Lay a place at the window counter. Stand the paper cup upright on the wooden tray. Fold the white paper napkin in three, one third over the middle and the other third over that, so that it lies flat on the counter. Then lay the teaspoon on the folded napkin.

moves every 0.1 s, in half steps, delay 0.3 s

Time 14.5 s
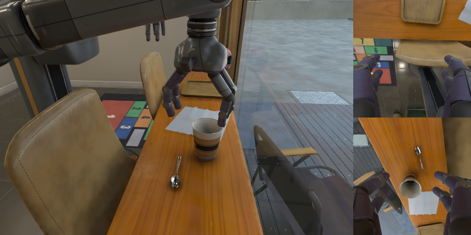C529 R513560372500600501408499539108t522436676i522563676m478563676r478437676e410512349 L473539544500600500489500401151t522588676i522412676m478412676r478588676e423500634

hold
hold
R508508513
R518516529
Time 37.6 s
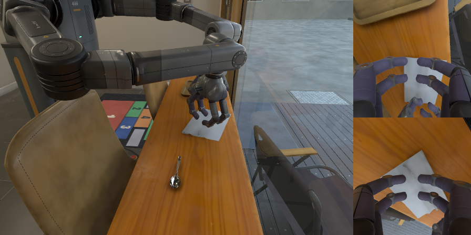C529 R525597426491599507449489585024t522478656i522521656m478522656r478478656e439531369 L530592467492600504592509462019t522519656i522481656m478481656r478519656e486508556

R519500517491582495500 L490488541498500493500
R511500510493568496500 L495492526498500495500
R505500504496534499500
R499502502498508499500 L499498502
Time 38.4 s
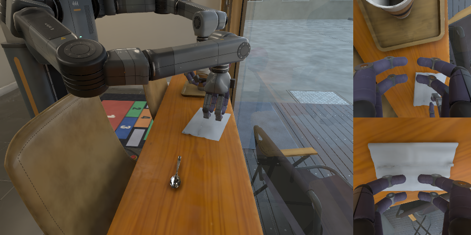C529 R535598434499600500538500592024t522478656i522521656m478522656r478478656e446533376 L527586487500600500592500462019t522519656i522481656m478481656r478519656e480503580

Re508462490
Re507462492
Re508462494
R500498500e506460494
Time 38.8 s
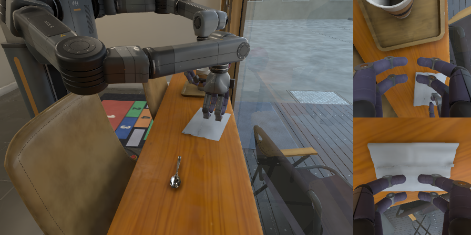C529 R535598434500600500538500592024t522478656i522521656m478522656r478478656e447530375 L527586486500600500592500462019t522519656i522481656m478481656r478519656e480503580

Re508460496
Re509460499
Re507458498
Re508458501
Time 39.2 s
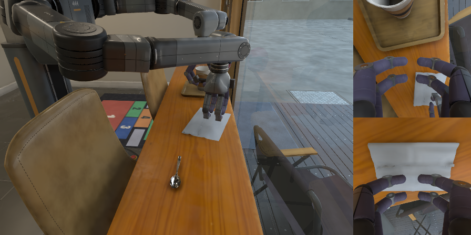C529 R535598434500600500538500592024t522478656i522521656m478522656r478478656e448522374 L527586486500600500592500462019t522519656i522481656m478481656r478519656e480503580

Re508464503
Re509464505
hold
hold
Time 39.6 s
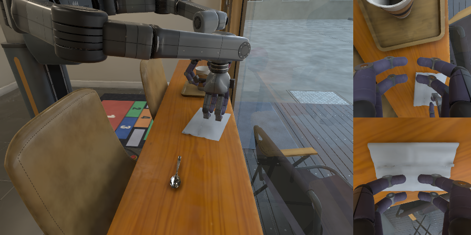C529 R535598434500600500538500592024t522478656i522521656m478522656r478478656e450513374 L527586486500600500592500462019t522519656i522481656m478481656r478519656e480503580

hold
hold
R500514500
R501530503
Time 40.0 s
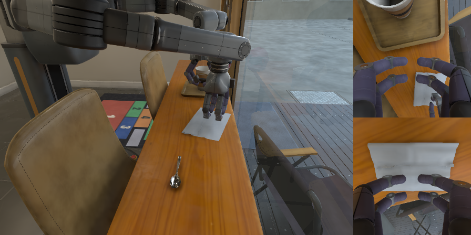C529 R535598434499600500538500592024t522478656i522521656m478522656r478478656e451508374 L527586486500600500592500462019t522519656i522481656m478481656r478519656e480503580

R501540503
R502536501
R499528502
R499516502
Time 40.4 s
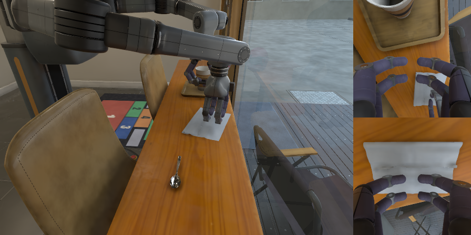C529 R535602434499600500538500593024t522478656i522521656m478522656r478478656e451510375 L527586486500600500592500462019t522519656i522481656m478481656r478519656e480503580

R500508500
hold
hold
hold
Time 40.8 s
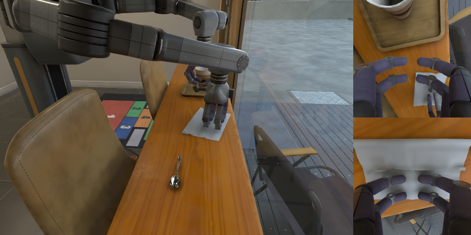C529 R535607435499600500538500593024t522478656i522521656m478522656r478478656e452512376 L527586486500600500592500462019t522519656i522481656m478481656r478519656e480503580

R490500505
R475502511
R460502518
R445502524
R436502527
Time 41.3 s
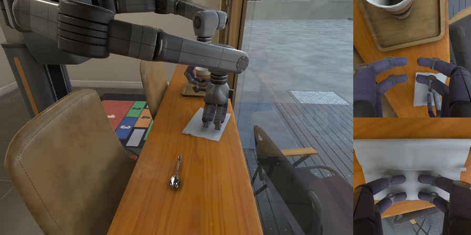C529 R534608435500600500538500592024t522478656i522521656m478522656r478478656e452512376 L527586486500600500592500462019t522519656i522481656m478481656r478519656e480503580

R433504528
R441504524
R453504520
R470504513501488503500
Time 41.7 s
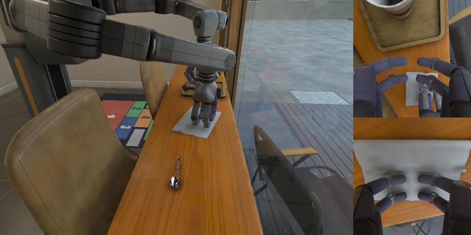C529 R524608440500600500538500593024t522479656i522521656m478522656r478478656e448512372 L527586486500600500592500462019t522519656i522481656m478481656r478519656e480503580

R485504506501464503500t500499500
R496504501499444502500m500500501r500500501
R500506500500436500500
R503506499500432500500t500499501m500500501
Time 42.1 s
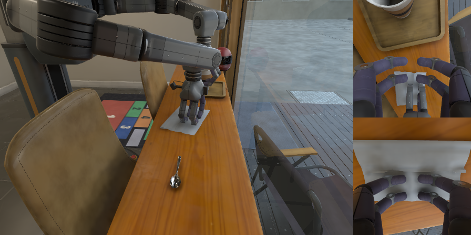C529 R513608444500600501535500594023t522479656i522521656m478522656r478478655e445511369 L527586486500600500592500462019t522519656i522481656m478481656r478519656e480503580

R501504498499430502500r500500501
R501504498499430502500i500501501
R500506500500430500500m500501501r500500501
R500506500500430500500
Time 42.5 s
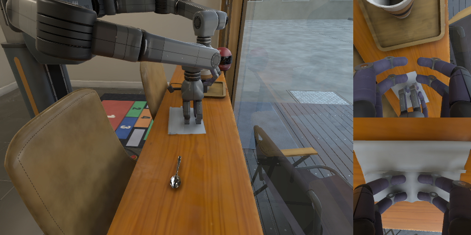C529 R513608444500600500490500600024t522478655i522521655m478521655r478479655e445512369 L527585486500600500592500462019t522519656i522481656m478481656r478519656e480503580

R501506498500430500500m500502501
R503504499499430502500
R501504498499430502500t500500501r500499501
R500506500500428500500
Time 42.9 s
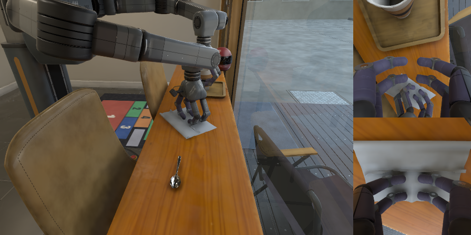C529 R513608444500600500442500581024t522478656i522522656m478521656r478479656e445512369 L527585486500600500592500462019t522519656i522481656m478481656r478519656e480503580

R500506500500428500500
R501506498500430500500
R501506498500430500500
R501504498500430500500
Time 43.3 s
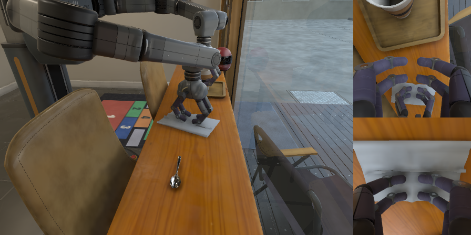C529 R513608444500600500409500541024t522479656i522522656m478521656r478479656e445512369 L527586486500600500592500462019t522519656i522481656m478481656r478519656e480503580

R501506498500430500500
R501506498500430500500t500499500r500499501
R500504500497430501500
R500504500497430501500m500502501
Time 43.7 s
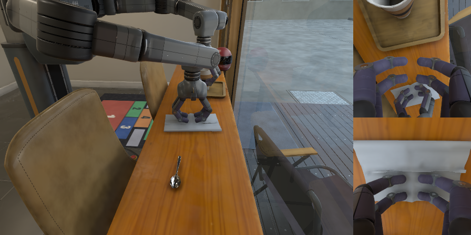C529 R513608444500600500401500490024t522479656i522522656m478522656r478479656e445512369 L527586486500600500592500462019t522519656i522481656m478481656r478519656e480503580

R503506499500430500500
R501506498500432500500
R499506497500434500500 L500500500
R499506497500440500500m500501501
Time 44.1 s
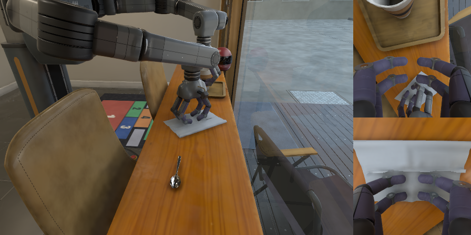C529 R513608444500600499419499442025t522478656i522522656m478522656r478478656e445512369 L527586486500600500592500462019t522519656i522481656m478481656r478519656e480503580

R489506502500460500500i500499500
R473506510
R468506512
R471506511
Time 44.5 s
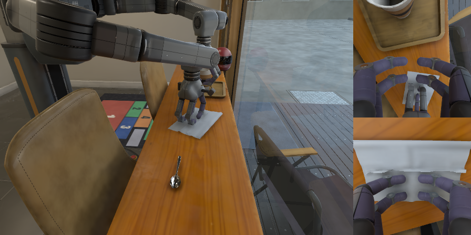C529 R513608444501600500455500411025t522478656i522522656m478522656r478478656e445512368 L527586486500600500592500462019t522519656i522481656m478481656r478519656e480503580

R482506509i500501500
R493506502
Rr500498501
hold
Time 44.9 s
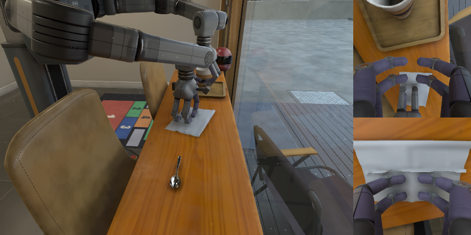C529 R507608447501600500462500408024t522478656i522521656m478522656r478479656e443512367 L527586486500600500592500462019t522519656i522481656m478481656r478519656e480503580

R498504499
R500488500m500501502
R500466500
R502448501m500499500r500501500
R501446498500502500500m500499499
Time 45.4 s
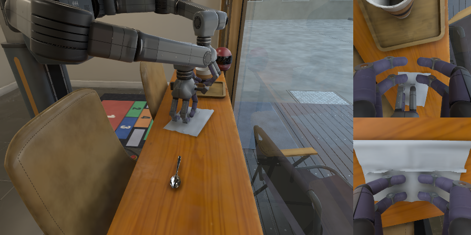C529 R506608447501600500462500408025t522478656i522522656m478522656r478478656e443512367 L527586487500600500592500462019t522519656i522481656m478481656r478519656e480503580

R495460496500528500500 L489504490
R486480491499562502500 L474512478
R479488482499580502500 L459518465
R470488477500582500500e472490478 L450522455e508500475
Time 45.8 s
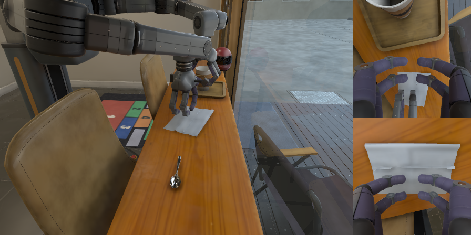C529 R506599447501600500461500408025t522478656i522522656m478522657r478478657e442509366 L527586487500600500592500462019t522519656i522481656m478481656r478519656e480503580

R461492472500582500500 L442524448
R457496471500584500500 L440524448500502500500
R459502471499584502500 L445524452
R466504476499582502500 L454520461
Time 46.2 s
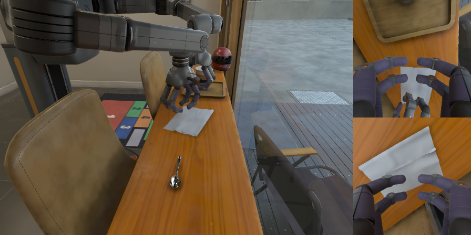C529 R501595444500600499419500441025t522478656i522522656m478522656r478478656e437507362 L519589479500600500592500462019t522519656i522481656m478481656r478519656e482504577

R476506483500582500500 L467514472
R485506489500582500500e482500490 L477510481
R491504495499556502500e495494496 L489506490
Re502498501 L495502496
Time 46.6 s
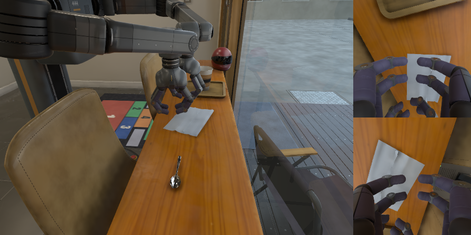C529 R493595437500600499400500500025t522478656i522522656m478522656r478478656e429508356 L507594469500600501592500461019t522519656i522481656m478481656r478519656e483505570

R500500500
R500500500500500500500
hold
R500500500t500502500i500497500m500497500r500503500
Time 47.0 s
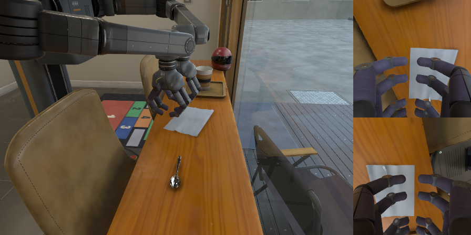C529 R491596436499600499408500539025t522478656i522522656m478522656r478478656e426508355 L504596466500600500592500461019t522519656i522481656m478481656r478519656e484506568

R498510499t500502499i500497499m500496498r500504498 L500510500
R496524501t500501500i500498500m500498500r500502500 L497524501500502500500
R493534502t500502499i500497499m500496498r500504498 L496536501
R493540502500502500500t500501500i500499500m500500501r500500501 L496540499
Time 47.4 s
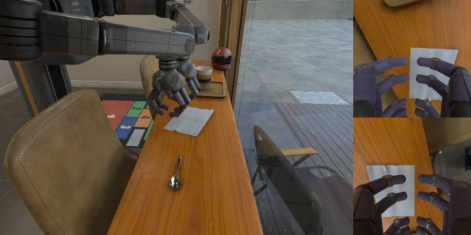C529 R491596436500600500408500540023t522479656i522521656m478521656r478479656e426508355 L504596466500600500592500461019t522519656i522481656m478481656r478519656e484506568

R496538501t500502499i500497499m500497499r500503499 L496538499
R498532499t500501501i500500501m500501501r500499501 L497530501
R498522499 L499522502
R500514500 L500516500
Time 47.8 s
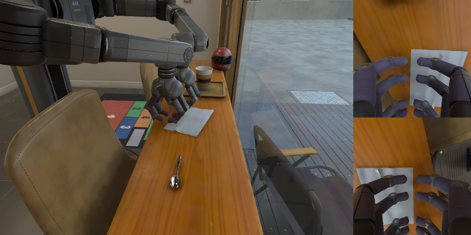C529 R489604436499600499408500540019t522481655i522518655m478518656r478482656e427510355 L503604466500600500592500460019t522519656i522481656m478481656r478519656e484510567

L500508500500502500500
R500502500
hold
hold
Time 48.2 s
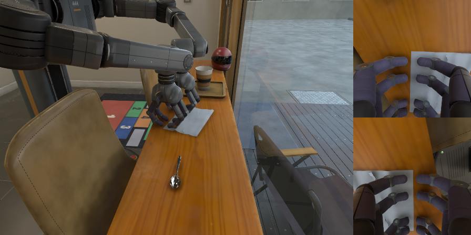C529 R489608436499600499408500540018t522482656i522518656m478518656r478482656e427512356 L503608466500600500592500460019t522519656i522481656m478481656r478519656e484512566

Rt500505500i500495500m500495500r500505500 Lt500494500i500505500m500505500r500495500
R500504500
Ri500495500m500495500r500505500 L500502500i500505500m500505500
Rt500503500i500495500m500495500r500505500 Lt500497500i500505500m500505500r500495500
Rt500503500i500495500m500495500r500504500 Lt500497500i500505500m500505500
Rt500503500i500495500m500495500r500504500 L502504501i500505500m500505500r500496500
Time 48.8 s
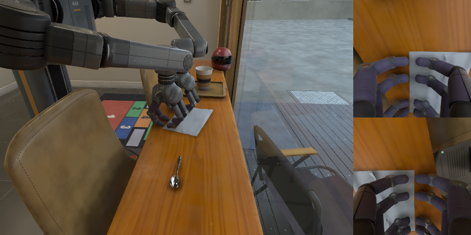C529 R489608436500600499408500540011t522485656i522515656m478515656r478485656e427512356 L503608466500600500591500459011t522514656i522484656m478484656r478516656e484512566

R498504499t500504500i500495500m500495500r500504500 Lt500497500i500505500m500505500r500496500
Rt500504500i500495500m500495500r500504500 L500502500t500497500i500505500m500505500r500496500
R500504500t500504500i500495500r500504500 Lt500497501i500505501m500504501r500496501
R500506500t500504500i500495500m500495500r500505500 Lt500496500i500505500m500505500r500495500
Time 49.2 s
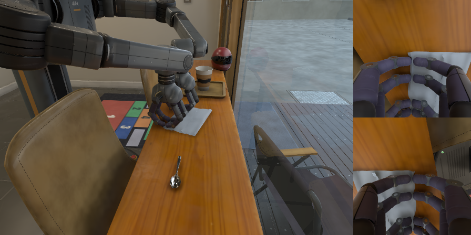C529 R489608436500600499408500540001t522489656i522509656m478510656r478490655e427512356 L503608466500600500591500459002t522510655i522490656m478490655r478511655e484512566

Rt500499500i500499499m500495500r500501500 Lt500501500i500501500m500506500
R500506500t500502498i500496497m500497498r500503498 Lt500497497i500506496m500506496r500495496
Rt500506496i500491494m500492494r500508495 Lt500493495i500511493m500511493r500489493
Rt500509494i500486491m500487491r500514491 Lt500489494i500516490m500516489r500484490
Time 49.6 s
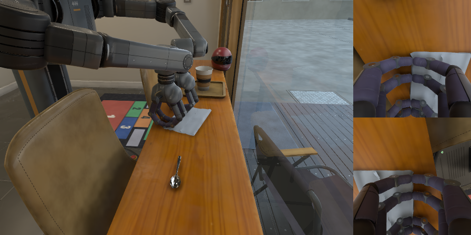C529 R489608436500600499408500540000t522491657i522508657m478507657r478492656e427512356 L503608466500600500591500459000t522509657i522492657m478493657r478509657e484512566

Rt500510494i500484490m500485491r500515491 Lt500489494r500484490
hold
hold
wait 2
R515486493503502503500 L515484493501500503500
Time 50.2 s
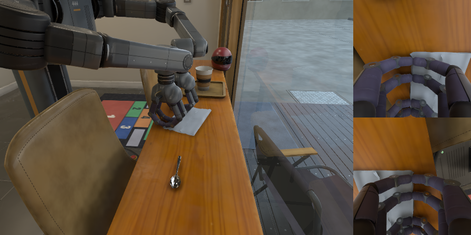C529 R489608436500600500408500540000t522491656i522507656m478507656r478492656e427512356 L503608466500600500591500459000t522508656i522492657m478493657r478509656e484512566

R532468486504502508500 L532468486502500507500
R549460479505502510500m500485490 L546462478503500510500t500490493
R557466475504500512500 L555468474505500510500i500516489
R565476471506500513500 L565476471506500513500
R570488469506500513500 L570488469506500513500
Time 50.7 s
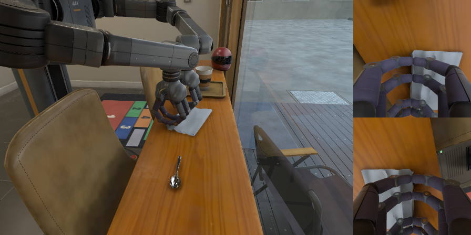C529 R494604434496600502409496541000t522491656i522507657m478507657r478492656e428511356 L507603464496600502591504459000t522508657i522492657m478493657r478509656e484511564

R565502469505500510500 L563502469505500510500
R555510476504500508500 L553510474504500508500
R530508487 L530508487
L510502497
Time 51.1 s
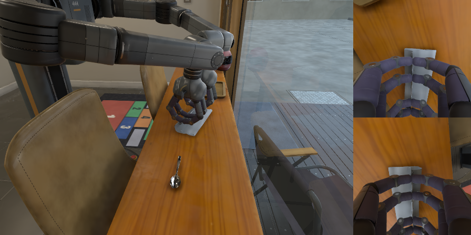C529 R508599428486599506410485541000t522491656i522507657m478507657r478492656e434511360 L521599458487599506590515460000t522508656i522492657m478493657r478509656e485512550

hold
R498500499
hold
hold
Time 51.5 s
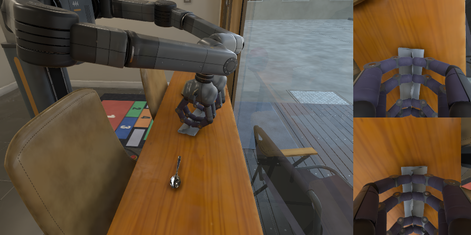C529 R513601426483598507410482541000t522491656i522507657m478507657r478492656e438513363 L527600455484598507590518460000t522508656i522492657m478493657r478509656e485514540

hold
R500500500 L502500501
hold
L500502500
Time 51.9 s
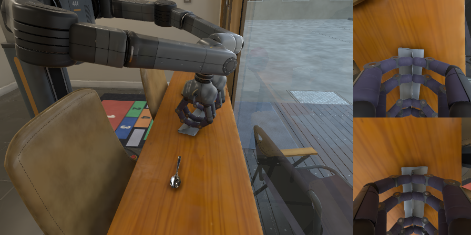C529 R513601425484598507410482541000t522491656i522507657m478507657r478492656e438513363 L527601455484599507590517460000t522508656i522492657m478493657r478509656e485514541

hold
hold
hold
hold
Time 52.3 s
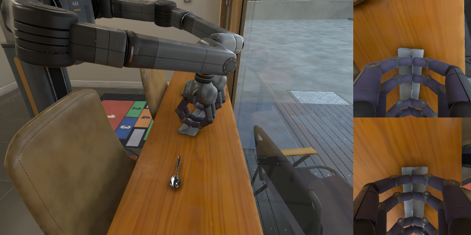C529 R513601425484598507410482541000t522491656i522507657m478507657r478492656e438513363 L527601455484599507590517460000t522508656i522492657m478493657r478509656e485514540

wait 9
R508508496 L510508495
R517518493500502500500 L518516491500502500500
R515520494 L515520493
R508516496 L507518498
hold
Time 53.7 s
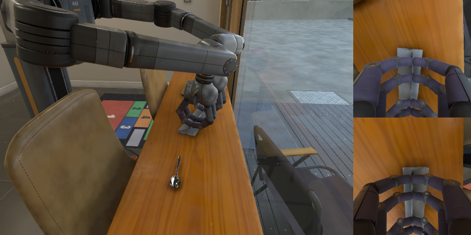C529 R514602425484598507410483541000t522491656i522507657m478507657r478492656e438513363 L528602455484599507590517460000t522508656i522492657m478493657r478509656e485515539

R497502501
hold
R500500500
hold
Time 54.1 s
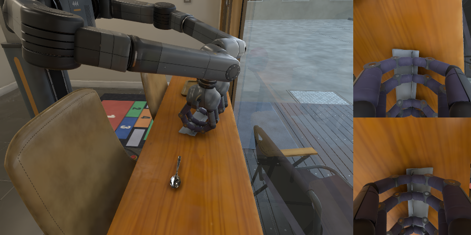C529 R516605424484598507411482541000t522491656i522507657m478507657r478492656e439514364 L530605454484598507590517459000t522508656i522492657m478493657r478509656e484517536

L500500500
R499498502
R499496502
hold
hold
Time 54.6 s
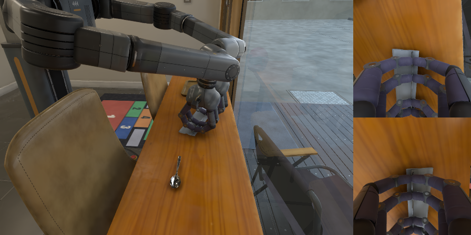C529 R516605424484598507411482541000t522491656i522507657m478507657r478492656e439514364 L530605454485599507590517459000t522508656i522492657m478493657r478509656e484517537

L498498499
hold
hold
hold
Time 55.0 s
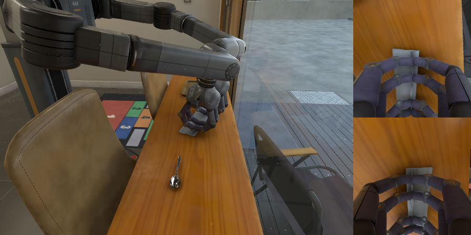C529 R516604424484598507411482541000t522491656i522507657m478507657r478492656e439514364 L530605454485599507590517459000t522508656i522492657m478493657r478509656e484517537

hold
Rt500505496i500490493m500491493r500509494 Lt500495495i500510492m500509492r500490493
Rt500495498i500503497m500504497r500497497 Lt500505498i500497496m500496497r500503497
Rt500487500i500514499m500514499r500487499 Lt500513500i500487499m500486499r500512500
Rt500486501i500516500m500516500r500485500 Lt500514502i500484501m500484501r500515501
Lt500510501i500487502m500487502
Rt500497500m500506501r500494501 Lm500494501
Rm500501500r500498501 Lm500499500r500501500
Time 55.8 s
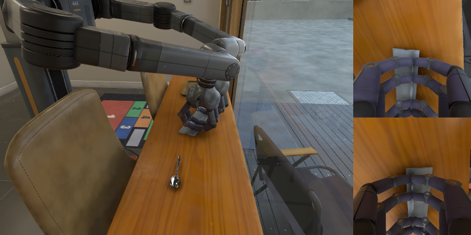C529 R516604424484598507411482541004t522487655i522510654m478511654r478489654e439514364 L530604454485599507590517459004t522513655i522490654m478489654r478511654e484517537

hold
hold
Lt500499500
R502486501 L502486501
R502472501e501482498 L502472501
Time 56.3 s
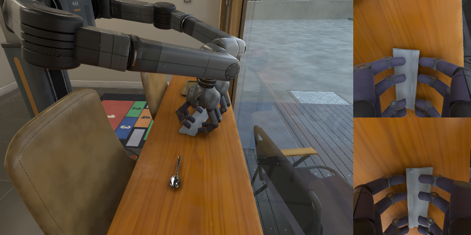C529 R516604424484598507411482541027t522477656i522523656m478523656r478477656e439514364 L530604454485599507590517459027t522523656i522477656m478477656r478523656e484517537

R485474506496500492500 L487474508496500492500
R468488514491500484500 L468488514493500483500
R470510515490500480500 L470508515490500480500
R482528509492500480500 L482528509490500480500
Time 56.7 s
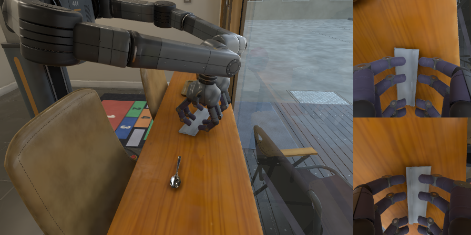C529 R516601424485599507411483542027t522478656i522523656m478523656r478477656e439513364 L530601454485599507590516459026t522522656i522477656m478477656r478523656e484515537

R493534502496500488500 L494536504494500487500
R500528500 L498528499
R500514500 L499514497
L500504500
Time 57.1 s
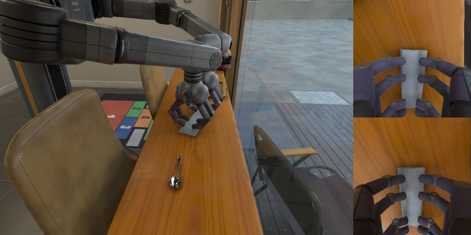C529 R511604427499600500409499542027t522478656i522523656m478523656r478477656e434511360 L525604457500600501591500458026t522522656i522477656m478477656r478522656e485513550

hold
R500500500
hold
hold
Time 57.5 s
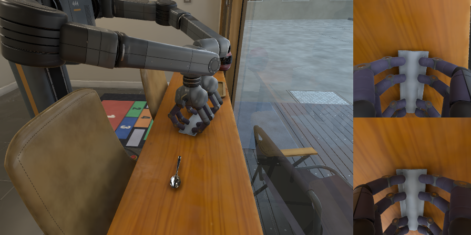C529 R511607427500600500409500542027t522478656i522523656m478523656r478477656e434512360 L525607456501600500591499458026t522522656i522477656m478477656r478522656e485514551

hold
R500500500
hold
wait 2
R500480500 L498480499
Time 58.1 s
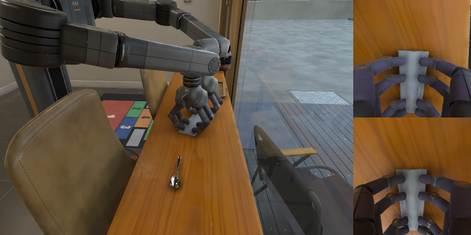C529 R511607426500600500409499542027t522478656i522523656m478523656r478477656e434512360 L525607456501600500591499458026t522522656i522477656m478477656r478522656e485514551

R498456499 L497458501
R497434490498496499500 L499436502
R495428477498490499500 L498422506
R488444447500488500500 L496412518
R484468418500488500500 L493410533
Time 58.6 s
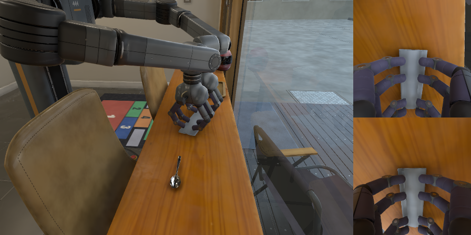C529 R511603426500600500409499542027t522478656i522523656m478523656r478477656e433511359 L525603456501600500591499458026t522522656i522477656m478477656r478522656e485512552

R480488402499488502500 L487416551
R477498399499488502500 L482424564
R477504399500488500500 L482430570
R480504398500488500500e440490477 L482432572e481466569
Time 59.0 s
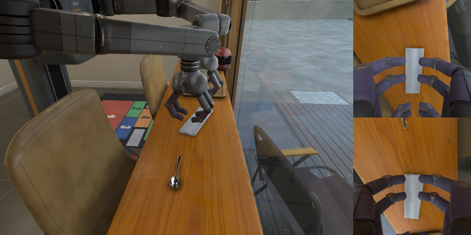C529 R509591415501600500406501535027t522478656i522523656m478523656r478477656e424507354 L524584460501600500591499458026t522522656i522477656m478477656r478522656e485504558

R478504397499488502500 L481434574e477468568
R479504402500488500500 L482434572e473470567
R481506413500488500500 L482442564
R486508430498488499500 L486454552
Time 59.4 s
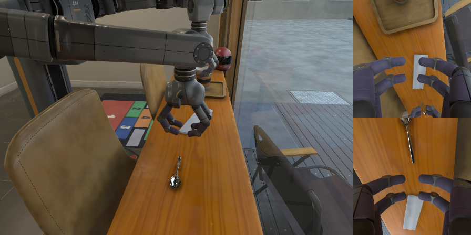C529 R504591393500600500403500526027t522478656i522523656m478523656r478477656e410506348 L520568475502600499591498458026t522522656i522477656m478477656r478522656e482496574

R492514455498488499500 L492468537
R496520475499490502500 L495478526
R499514491499494502500
L501498504
